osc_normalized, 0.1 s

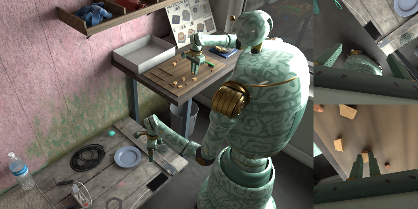R 490 -205 848, 0 0 -100, 96 -27 0, 15. L 422 292 630, 0 0 -100, 47 -88 0, 110. Base. Camera -139 991 1746, 46 -60 -66, -80 -61 0

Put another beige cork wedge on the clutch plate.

[-0.004, -0.003, 0.056, 0.000, 0.000, 0.000, 0.85, 0.000, 0.000, 0.000, 0.000, 0.000, 0.000, -1.00, 0.000, 0.000, 0.000]
